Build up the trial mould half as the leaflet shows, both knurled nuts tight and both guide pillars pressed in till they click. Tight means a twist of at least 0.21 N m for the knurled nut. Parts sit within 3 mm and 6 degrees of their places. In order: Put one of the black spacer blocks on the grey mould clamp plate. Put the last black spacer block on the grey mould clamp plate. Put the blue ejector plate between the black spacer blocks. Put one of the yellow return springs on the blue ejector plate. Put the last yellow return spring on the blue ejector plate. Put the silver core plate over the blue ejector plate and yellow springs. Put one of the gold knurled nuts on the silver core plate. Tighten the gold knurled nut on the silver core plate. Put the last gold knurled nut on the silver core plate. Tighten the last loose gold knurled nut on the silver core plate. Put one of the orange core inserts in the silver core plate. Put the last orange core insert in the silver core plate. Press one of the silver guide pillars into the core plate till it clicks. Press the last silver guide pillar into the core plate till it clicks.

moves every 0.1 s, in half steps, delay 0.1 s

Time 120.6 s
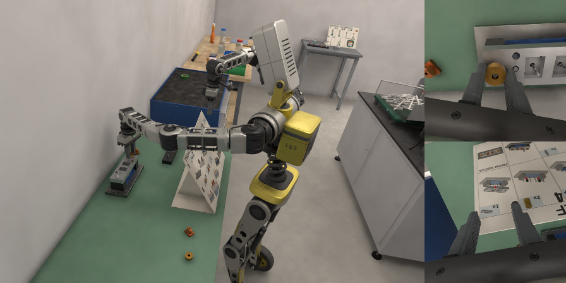C534 R511655547500600500486500401043e562597598 L420705514500600500458500409026e473643465

hold
L500500500500500500515
L500500500500500500512
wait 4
L500500500500478500500
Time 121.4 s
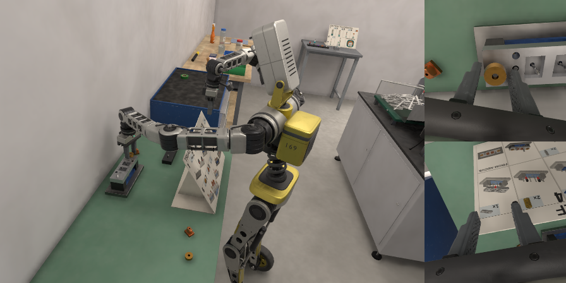C534 R511655547500600500486500401043e562597598 L420705514500600500458500409038e473643465

L500500500500440500500
L500500500500412500500
L500500500500402500500
L500500500500400500500
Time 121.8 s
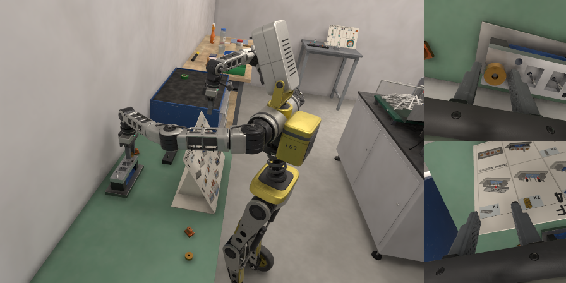C534 R511655547500600500486500401043e562597598 L420705514500600500495500400038e473644466

L500500500500402500500
L500500500501402502500
L500500500501402502500
L500500500500402500500
